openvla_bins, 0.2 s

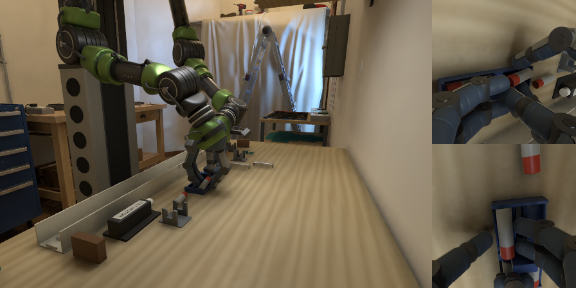R -24 90 602, -4 94 35, -94 -15 32, 20, tips 0 -19 145, 12 17 146, -12 18 147. L -13 63 638, -22 89 -40, -27 -45 -85, 0, tips 0 4 143, 12 -4 145, -12 1 143. Base. Camera 246, 0 -97 -22

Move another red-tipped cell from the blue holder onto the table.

128 128 128 128 128 128 22 128 130 128 128 127 128 128 126 128 128 128 128 128 128 128 0 128 128 128 128 128 128 128 128 128 128 128 128
